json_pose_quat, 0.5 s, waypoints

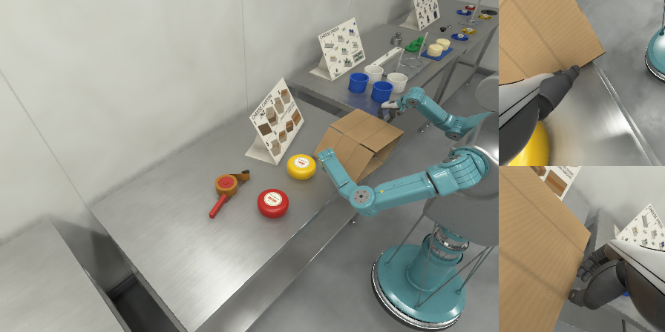R 555 -185 933, 1 -9 -100, 100 -7 2, 26, tips 14 28 124, 19 68 125, 4 68 125. L 506 279 797, -7 24 -97, -29 92 25, 29, tips 55 -104 74, 27 -143 97, 4 -152 104. Base. Camera -97 1179 1946, 58 -42 -70, -62 -79 -4
{"right": {"position": [0.555, -0.185, 0.933], "rotation": [0.037, 0.731, 0.681, -0.025], "gripper": 0.026, "thumb": [0.014, 0.028, 0.124], "index": [0.019, 0.068, 0.125], "middle": [0.004, 0.068, 0.125]}, "left": {"position": [0.506, 0.279, 0.797], "rotation": [0.017, 0.149, -0.981, -0.125], "gripper": 0.029, "thumb": [0.055, -0.104, 0.074], "index": [0.027, -0.143, 0.097], "middle": [0.004, -0.152, 0.104]}, "base": [0.000, 0.000, 0.000]}

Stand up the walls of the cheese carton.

{"right": {"position": [0.552, -0.101, 0.955], "rotation": [0.042, 0.724, 0.687, -0.040], "gripper": 0.028, "thumb": [0.015, 0.026, 0.124], "index": [0.021, 0.067, 0.125]}, "left": {"position": [0.507, 0.276, 0.796], "rotation": [0.018, 0.142, -0.982, -0.121], "gripper": 0.033, "index": [0.026, -0.143, 0.097], "middle": [0.007, -0.162, 0.088]}}
